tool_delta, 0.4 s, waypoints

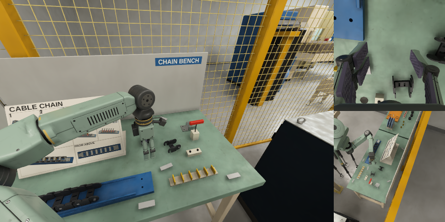R -85 415 365, 0 100 -1, -36 0 93, 68. Base. Head -20 31. Camera 502, 0 52 85, 100 0 0

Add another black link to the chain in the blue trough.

R372538525499499492500 B500500500
